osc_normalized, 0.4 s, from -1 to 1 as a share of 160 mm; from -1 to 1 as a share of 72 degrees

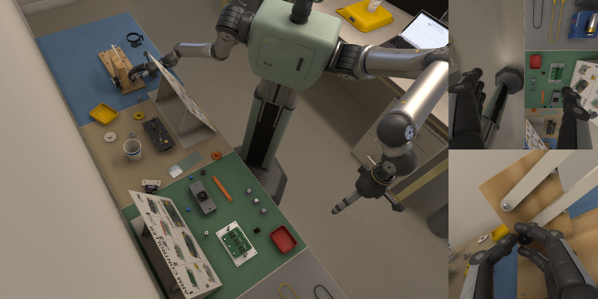R 101 -751 930, 81 -58 -7, -56 -73 -39, 24, tips 0 -17 144, 23 -5 141, 0 24 148, -23 -4 141. L 559 364 1327, 0 0 -100, 77 -63 0, 126, tips 0 76 145, 23 -74 147, 0 -74 147, -23 -74 147. Base. Camera 1077 73 2160, -52 -14 -84, -38 92 8

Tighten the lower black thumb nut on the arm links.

[-0.008, -0.017, -0.013, -0.209, 0.150, 0.019, 0.24, 0.000, -0.091, 0.012, 0.000, 0.152, 0.032, 0.000, 0.036, -0.007, 0.000, 0.152, 0.032, 0.000, -0.002, 0.000, 0.000, 0.000, 0.000, -1.00, 0.000, 0.000, 0.000, 0.000, 0.000, 0.000, 0.000, 0.000, 0.000, 0.000, 0.000, 0.000, 0.000, 0.000, 0.000]
